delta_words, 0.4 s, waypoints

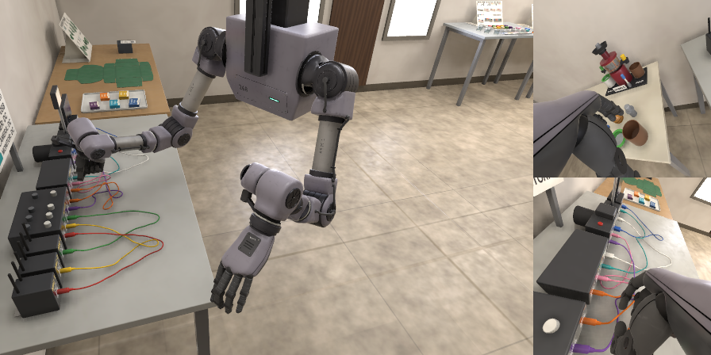R -589 774 1043, -21 93 -30, -7 30 95, 8, tips 15 30 109, 22 63 110, 5 43 74, -11 40 66, -27 38 59. L -22 634 513, 0 100 0, 63 0 78, 96, tips 15 12 123, 26 -106 124, 5 -106 125, -16 -106 122, -40 -102 103. Base. Camera 897, 4 57 82, 100 -6 0

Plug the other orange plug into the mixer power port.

R right 24 up 13 away 29 tipaway 1 ccw 4 tipleft 6 open 22t500484502i502517502m500500499r500500500l500501500 L right 0t500500500i500500500m500500500l500500500 B500500500
